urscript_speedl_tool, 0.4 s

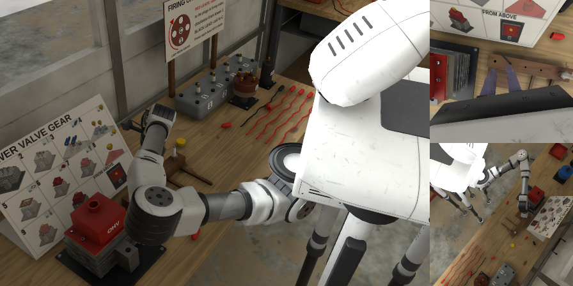R -180 826 838, -32 94 7, 19 -1 98, 22. Base. Camera 957, 3 64 76, 100 -5 0

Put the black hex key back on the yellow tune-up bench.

speedl(in_tool([-0.038, -0.037, 0.023, -0.77, 0.86, 1.28]), a=5)
rq_move(194)
set_base([0.000, 0.000, 0.000])
